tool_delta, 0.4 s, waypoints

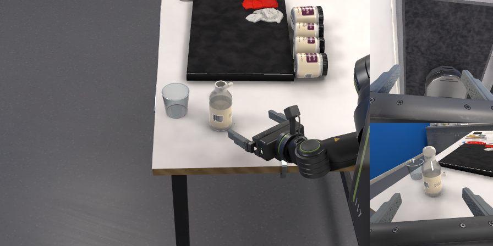R 128 983 1075, -53 26 81, 84 0 54, 110. L -263 1014 294, 0 100 0, 0 0 100, 110. Camera 1081, -2 67 74, 100 3 0

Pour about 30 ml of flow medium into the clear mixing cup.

R496501534501499501500 L500500500
